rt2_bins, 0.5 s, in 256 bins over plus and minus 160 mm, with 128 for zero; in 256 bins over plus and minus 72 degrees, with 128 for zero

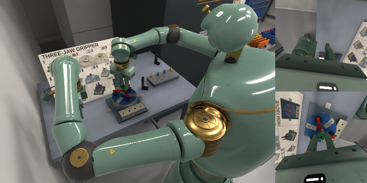R 507 61 131, 0 -1 -100, -100 -10 0, 27. L 520 323 169, -1 1 -100, 83 -56 -1, 28. Base. Camera 77 567 685, 42 -62 -67, -83 -56 0

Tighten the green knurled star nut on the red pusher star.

0 128 128 128 128 127 53 255 128 128 128 128 128 128 189 128 128 128
